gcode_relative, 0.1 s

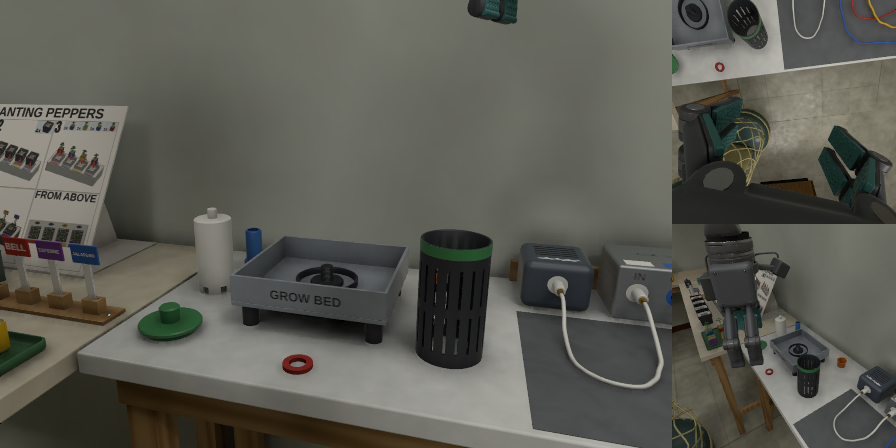R 682 -260 1145, 0 0 -100, 0 -100 0, 104. Camera 353 -342 1099, 74 62 -27, 64 -77 0

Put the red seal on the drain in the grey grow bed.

G91 G1 X1.0 Y16.9 Z-16.2 A0.0 B0.0 C0.0 S90.0
